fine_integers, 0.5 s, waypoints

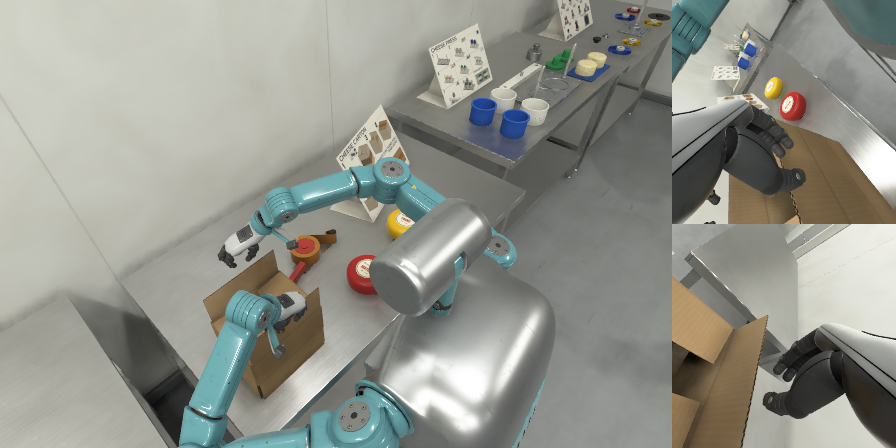R 605 53 1096, 33 -4 -94, 42 90 11, 26, tips 15 25 124, 21 65 126, 4 66 125. L 382 108 1079, 25 -1 -97, 4 100 0, 28, tips 16 -24 124, 21 -68 125, 4 -66 125. Base. Camera -83 457 1946, 47 -54 -70, -78 -62 -4
60547,5308,109584,6290,27326,571,2589,1525,2475,12433,2150,6494,12568,409,6635,12528,38159,10825,107853,630,28914,-102,2829,1555,-2404,12422,2130,-6819,12516,421,-6646,12524,0,0,0

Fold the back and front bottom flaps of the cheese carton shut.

62102,6699,105173,6249,27102,639,831,1536,3315,12439,2152,5311,12581,410,5680,12534,38424,9852,97164,1252,27911,-221,1372,1512,-3116,12427,2129,-6055,12520,422,-5690,12531,-6,-41,-2
